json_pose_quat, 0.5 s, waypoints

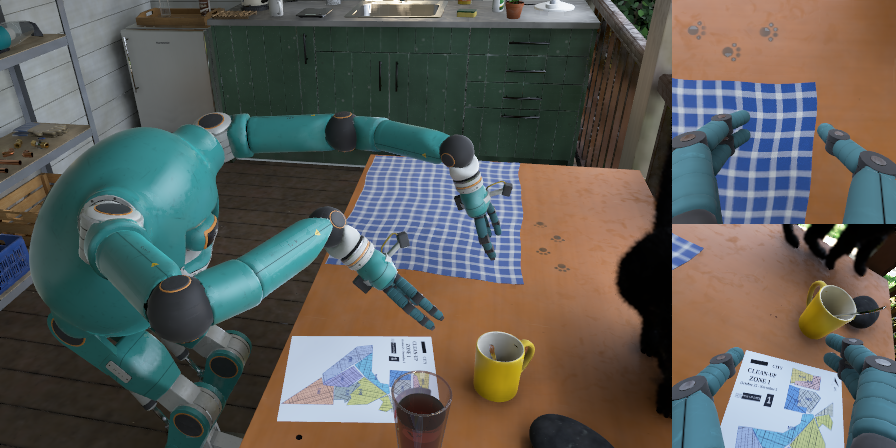R 663 -165 110, 72 5 -69, 37 -87 33, 90, tips 0 -54 146, 12 53 147, -12 53 147. L 786 147 75, 39 3 -92, -1 -100 -3, 74, tips 0 46 145, 12 -45 146, -12 -46 146. Camera 736 -1013 783, -22 83 -50, 97 24 -4
{"right": {"position": [0.663, -0.165, 0.110], "rotation": [0.077, 0.886, 0.245, 0.386], "gripper": 0.090, "thumb": [0.000, -0.054, 0.146], "index": [0.012, 0.053, 0.147], "middle": [-0.012, 0.053, 0.147]}, "left": {"position": [0.786, 0.147, 0.075], "rotation": [0.016, -0.980, 0.010, -0.198], "gripper": 0.074, "thumb": [0.000, 0.046, 0.145], "index": [0.012, -0.045, 0.146], "middle": [-0.012, -0.046, 0.146]}}

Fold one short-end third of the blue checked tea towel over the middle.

{"right": {"position": [0.615, -0.088, 0.110], "rotation": [0.160, 0.769, 0.548, 0.288], "gripper": 0.086, "thumb": [0.000, -0.053, 0.145], "index": [0.012, 0.051, 0.147], "middle": [-0.012, 0.051, 0.146]}, "left": {"position": [0.784, 0.149, 0.072], "rotation": [0.015, -0.981, 0.010, -0.192], "gripper": 0.075, "thumb": [0.000, 0.046, 0.146]}}
